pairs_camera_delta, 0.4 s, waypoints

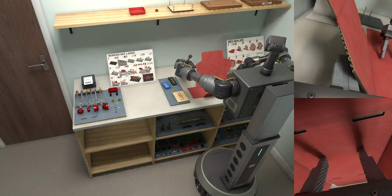R 714 -103 1954, -57 70 42, 25 64 -72, 54. L 484 -287 1995, 90 8 42, 28 63 -72, 0. Base. Camera 2037, 0 -75 -66

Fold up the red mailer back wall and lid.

R: position x=+0 y=+11 z=+8 rotation rx=+0.4 ry=+0.5 rz=-0.7 grip=+1 | L: position x=+0 y=+0 z=+4 rotation rx=-0.1 ry=-0.7 rz=-0.6 grip=+1 | base forward=+0 left=+0 turn_left=+0.0
